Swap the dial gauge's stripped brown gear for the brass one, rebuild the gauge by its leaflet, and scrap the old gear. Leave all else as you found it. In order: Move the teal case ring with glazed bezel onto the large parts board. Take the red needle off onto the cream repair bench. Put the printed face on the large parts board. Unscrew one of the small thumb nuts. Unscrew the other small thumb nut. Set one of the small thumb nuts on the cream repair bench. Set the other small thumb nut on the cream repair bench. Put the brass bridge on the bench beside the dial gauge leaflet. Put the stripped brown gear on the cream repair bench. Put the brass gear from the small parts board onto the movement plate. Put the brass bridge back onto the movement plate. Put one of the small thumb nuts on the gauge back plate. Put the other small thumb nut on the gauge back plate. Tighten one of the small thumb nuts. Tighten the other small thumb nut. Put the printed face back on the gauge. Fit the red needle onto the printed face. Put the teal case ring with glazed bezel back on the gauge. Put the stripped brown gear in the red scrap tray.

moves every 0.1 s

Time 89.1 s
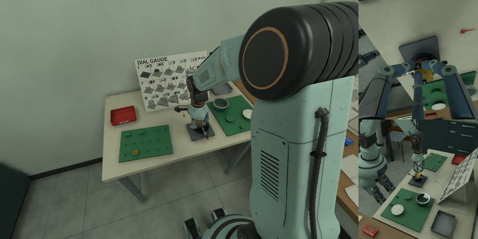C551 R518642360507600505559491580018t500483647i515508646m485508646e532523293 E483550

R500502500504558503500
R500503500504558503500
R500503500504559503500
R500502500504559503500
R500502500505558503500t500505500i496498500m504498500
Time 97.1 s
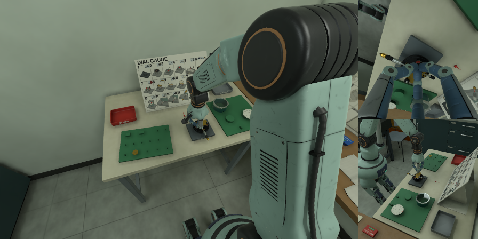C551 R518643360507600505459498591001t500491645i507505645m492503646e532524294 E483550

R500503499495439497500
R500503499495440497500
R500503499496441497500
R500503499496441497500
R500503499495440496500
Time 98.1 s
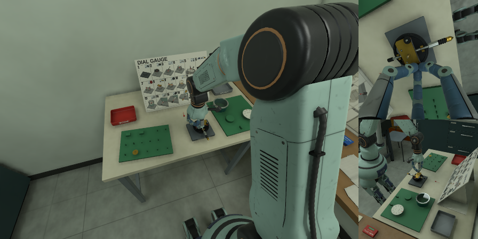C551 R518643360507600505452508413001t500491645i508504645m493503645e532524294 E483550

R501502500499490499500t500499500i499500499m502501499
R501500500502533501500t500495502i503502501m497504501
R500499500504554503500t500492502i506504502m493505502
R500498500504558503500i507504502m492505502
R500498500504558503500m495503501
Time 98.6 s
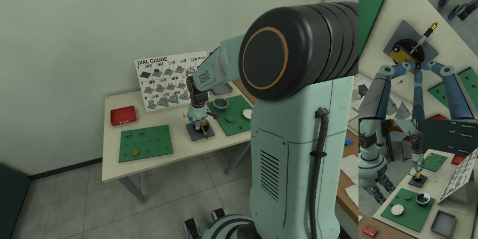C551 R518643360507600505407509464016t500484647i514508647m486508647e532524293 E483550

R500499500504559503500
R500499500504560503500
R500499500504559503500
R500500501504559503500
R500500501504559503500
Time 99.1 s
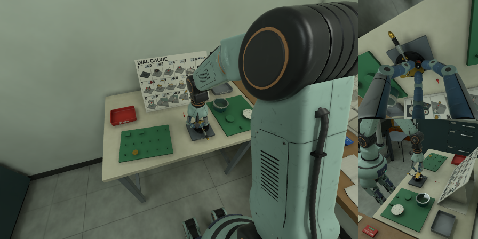C551 R518642360507600505427502568018t500483647i515508647m485509647e532523293 E483550

R500500500504559503500
R500500500505559503500
R500500500505559503500
R500500500504559503500
R500500500504558503500
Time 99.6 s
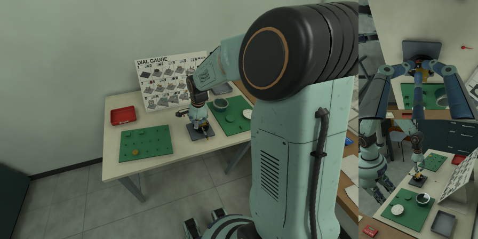C551 R518642360507600505529493595018t500483647i515508647m485509647e532523293 E483550

R500500500504559503500
R500501500504559503500
R500502500505560503500
R500503500505558503500
R500503500504559503500
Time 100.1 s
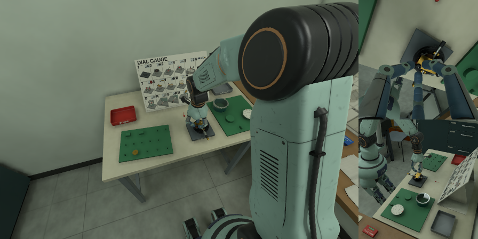C551 R518643360507600505598492516018t500483647i515508647m485509647e532524294 E483550

R500503500504559503500
R500502500504560503500t500505500i495498500m505497500
R500501499504560503500
R500500500504555503500t500505500i495497500m505497500
R500500500503535501500t500501500i499499500m505497500
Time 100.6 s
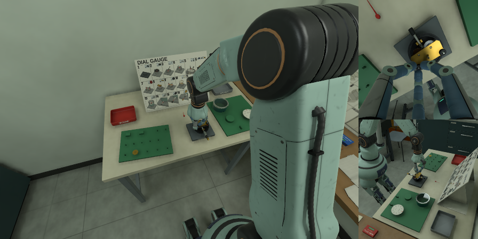C551 R518644360507600505563500423010t500488647i512506648m489507648e532524294 E483550

R500500500501513500500t500502499i497498498m503498498
Rt500505497i492497496m507496496
Rt500505498i493498497m505497497
R500501500500495500500
R500501500498475499500t500503499i495499498m504496497
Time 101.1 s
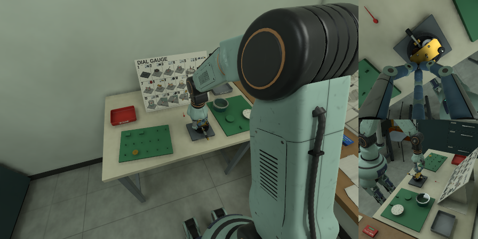C551 R518644360507600505566499424007t500489647i511506647m490506647e532524294 E483550

R500501500496454497500i495498498m505496497
R500501500496443497500i495497497
R500501500496440497500t500504498i495496497m507498497
R500501500496441497500i495495497m508498496
R500501500495441497500i496496498
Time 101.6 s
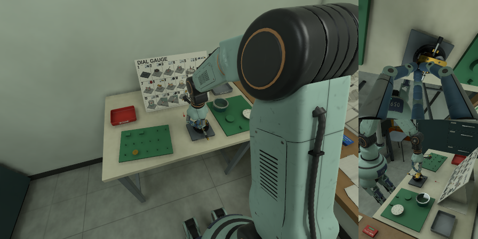C551 R518643360508600505597492521004t500490646i508506646m491504646e532524294 E483550

R500501500495441497500
R500502500496441497500m505499498
R500502501496440497500
R500502501495440497500
R500502500495440497500
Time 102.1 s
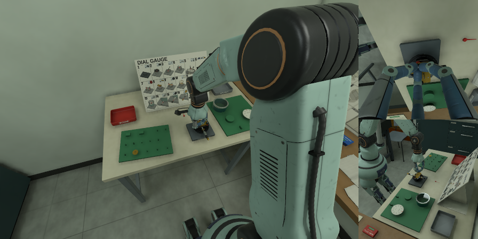C551 R518643360507600505524493597003t500490646i508505645m492503645e532524294 E483550

R499502500495441497500i498496498m505500498
R499502500495440497500
R500502500495441497500
R500502500496441497500
R500502500496441497500
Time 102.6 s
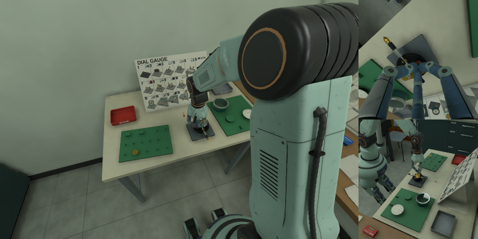C551 R518643360507600506424502565002t500491646i508504645m492504645e532524294 E483550

R500502500495441497500
R500503500495440497500i496498498m504499498
R500503500495440497500
R500502500496441497500
R500502500496441497500
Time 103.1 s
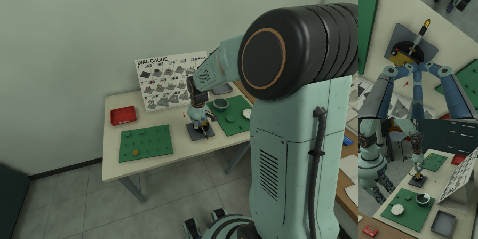C551 R518643360507600505409508460002t500491645i508505645m492503645e532524294 E483550

R500502500496440497500
R500503500496440497500
R501502500496449497500i496498498
R501501500499490499500t500500499i498499499m501501500
R500500500502534501500t500495501i503502501m497503501
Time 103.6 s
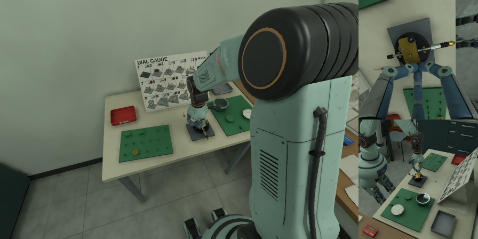C551 R518643360507600505449508414002t500491645i508504645m492504645e532524294 E483550

R500499500504554502500t500492502i506504502m494505502
R500498500505559503500i507504502m493505502
R500498500505559503500m495503501
R500499500504559503500t500499500i502501500m498501500
R500499500504560504500
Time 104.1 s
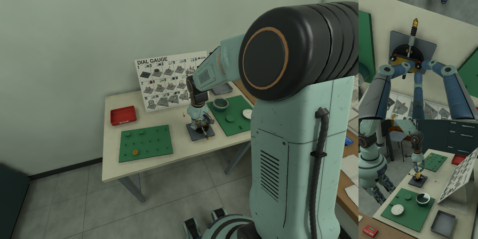C551 R518642360507600505401507508018t500483647i515508647m485508647e532523293 E483550

R500500500504559503500
R500500500504558503500
R500500500504559503500
R500500500504559503500
R500500500504559503500
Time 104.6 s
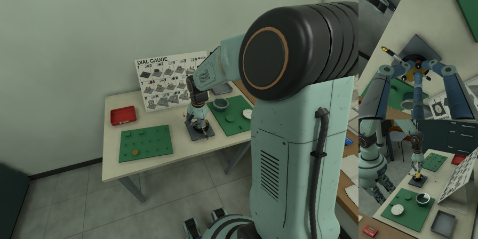C551 R518642360507600505464498593017t500483647i515508647m485508646e532523293 E483550

R500500500504559503500
R500500500505559503500
R500500500505559503500
R500500500504558503500
R500501500504558503500
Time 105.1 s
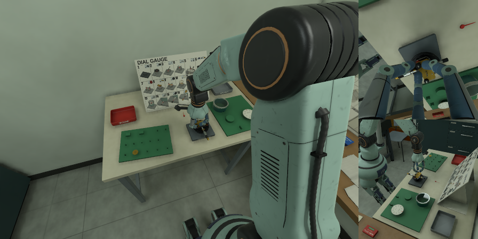C551 R518642360507600505567492574017t500483647i515508647m485508646e532523293 E483550

R500502500504560503500
R500502500504560503500
R500502500504558503500
R500502500505559503500
R500502500505558502500t500506500i496498500m504498500
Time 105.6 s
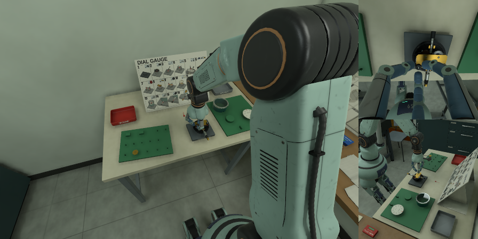C551 R518643360507600505596495472017t500484647i514508647m486508646e532524294 E483550

R500501500504559503500
R500501500504555503500t500506500i496497500m504498500
R500500500502534502500t500501500i495497500m504497500
R500500499501513500500t500502499i499500499m500499500
Rt500505497i494498496m504497497
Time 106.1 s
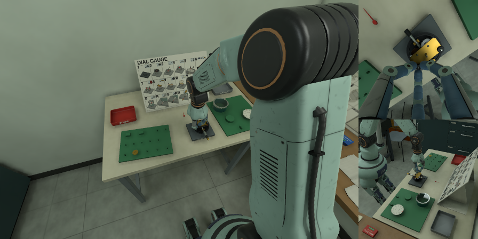C551 R518643360507600505559500419009t500488647i512506647m489506647e532524294 E483550

R500501500t500507496i493497495m506497496
R500501500499495500500t500507497i494497497
R500501500498476499500
R501501499496454498500t500504498
R500502499496443497500
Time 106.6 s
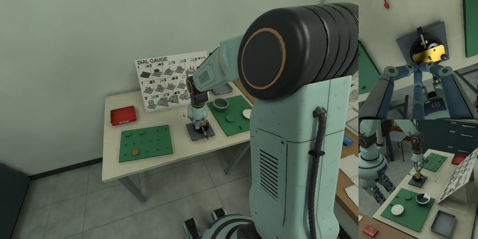C551 R518643360507600505589496455002t500492645i508505645m492504645e532524294 E483550

R500502500496443497500
R500502500496443497500
R500502500495441497500
R500502501495441497500
R500502501495441497500
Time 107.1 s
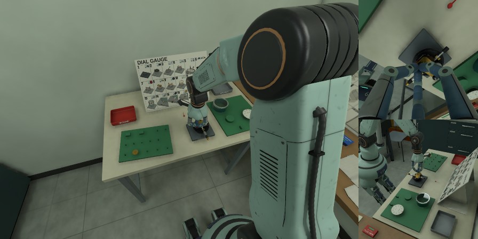C551 R518643360508600505582491557002t500492645i508505645m492504645e532524294 E483550

R500502500496443497500
R500503500496441497500
R500503500495442498500
R500503501495441497500
R500503501496443497500
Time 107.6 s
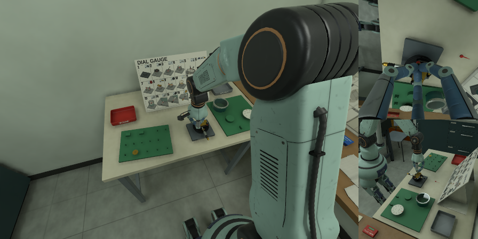C551 R518643360507600505488496599002t500492645i507505645m491504645e532524294 E483550

R499503500496442497500
R500503500495441497500
R500503500495441497500
R500503500496442497500
R500503500496442497500
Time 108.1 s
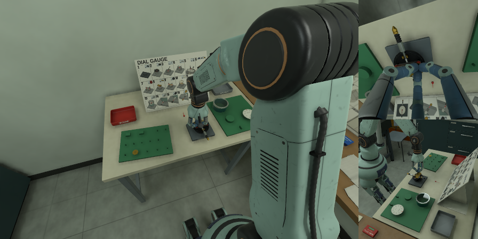C551 R518643360507600505406504535001t500492645i507505645m491503645e532524294 E483550

R500503500496442497500
R500503500496443497500
R500503500496442496500
R500503500496449497500
R500502500499490499500t500499500i499499500m501501500
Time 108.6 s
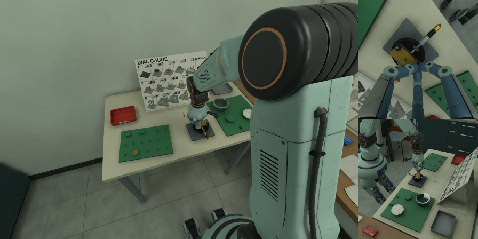C551 R518643360507600505416509446001t500492645i508504645m492503644e532524294 E483550

R500501500502533502500t500495501i504502501m497503501
R500500500504553503500t500492502i506504502m494505502
R500498500504558503500t500492502i507505502m493505502
R500498500504559503500m496503501
R500498500504559503500t500498500
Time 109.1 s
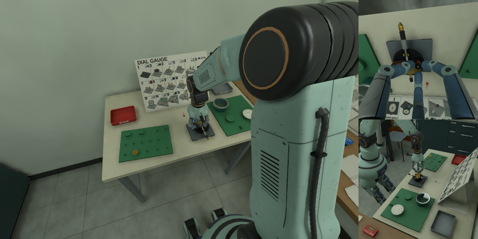C551 R518642360507600505409504542018t500483647i515508647m486509646e532523293 E483550

R500499501504559503500
R499499501504558503500
R500500500504558503500
R500500500504559503500i499500500
R500500500505559503500
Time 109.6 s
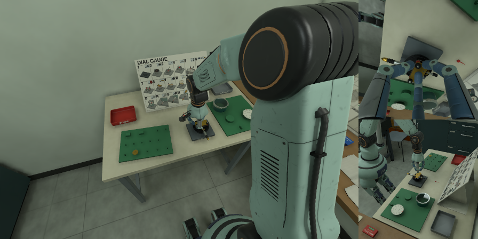C551 R518642360507600505496496600018t500483647i515509647m486509646e532524293 E483550

R500500500505559503500
R500500500504559503500
R500500500504558503500
R500501500504558503500
R500502500505559503500
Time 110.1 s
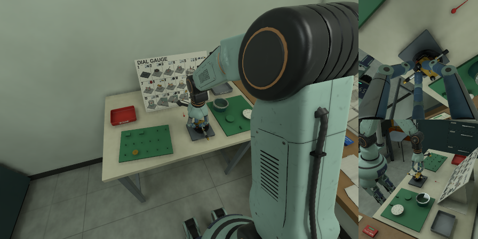C551 R518642360507600505587491548018t500483647i514509647m486509646e532524294 E483550

R500503500505559503500
R500503500504558503500
R500502500504557503500
R500502500504558503500t500505500i496497500m503498500
R500501500504558503500
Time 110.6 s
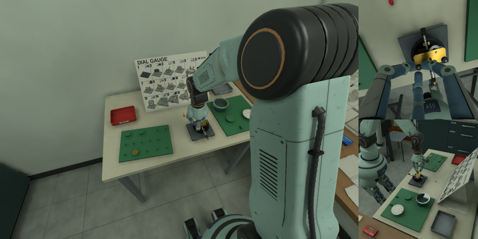C551 R518644360507600505582497443014t500485647i513508647m487508646e532524294 E483550

R500501500504555502500t500505500i495497500m504498500
R500500500503534501500t500505500i499500499m504498500
R500500499501512501500t500501500i498499499m500499500
Rt500503498i493497497m504497498
hold
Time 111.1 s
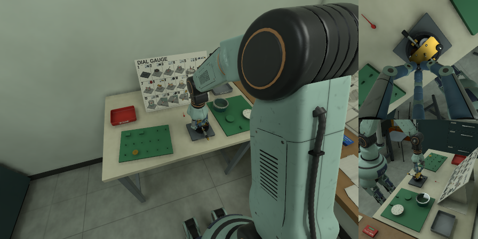C551 R518644360507600505553501415008t500488647i511506647m489507646e532524294 E483550

Ri494498498m503498498
hold
R500501500499487499500
R500501500497463498500
R500500500496447497500i495497497
R500500500496441497500t500504498i495495497m504498498
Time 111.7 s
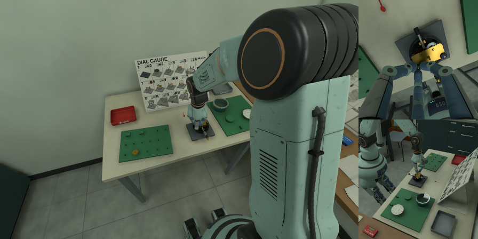C551 R518643360507600505585496448008t500488646i510507647m489506646e532524294 E483550

R499501500496441497500m505498498
R499501500496441497500t500505498m505498497
R500501500495442497500
R500501500495442497500t500504498i495495497
R500501500495442497500
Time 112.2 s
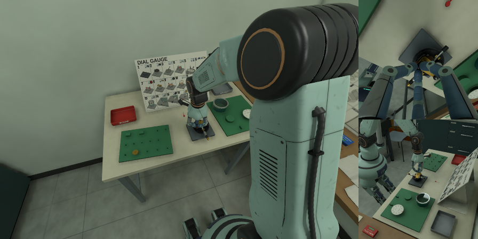C551 R518643360508600505584491554006t500489646i510506646m490506645e532524294 E483550

R500501500496441497500
R500501500496441498500
R501501500495441497500
R501501500495441497500
R500501500495441497500
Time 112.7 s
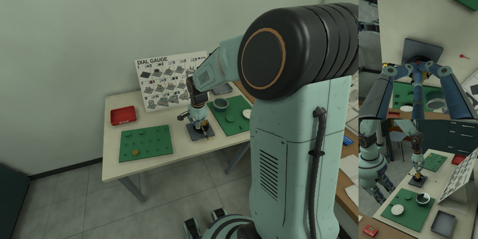C551 R518643360507600505487496599004t500490645i509503645m491505644e532524294 E483550

R500502500496442497500
R500502500496441497500i497498499m502499500
R500502500496440497500
R500502501495441497500
R500502501495442497500
